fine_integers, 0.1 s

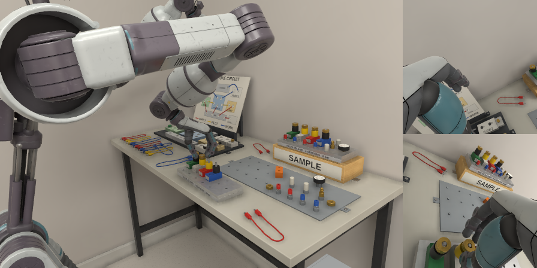R 560 42 949, 4 -5 -100, 84 -53 7, 26, tips 21 35 153, 34 81 155, 9 82 154. L 751 161 1325, 0 0 -100, -100 0 0, 119, tips 22 14 152, 30 -130 154, 6 -130 154. Camera -125 -869 1372, 58 76 -29, 78 -62 -7
55970,4250,94871,26935,14793,193,2612,2134,3473,15327,3395,8089,15458,945,8161,15443,75133,16096,132536,-22174,22253,-104,11900,2154,1362,15192,2991,-12962,15359,581,-13014,15447

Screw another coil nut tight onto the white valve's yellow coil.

56078,4158,94981,22606,21085,699,2647,2146,3463,15327,3392,8044,15451,944,8211,15445,75215,15905,132544,-22163,22249,-72,11900,2155,1362,15192,2991,-12962,15359,582,-13014,15447
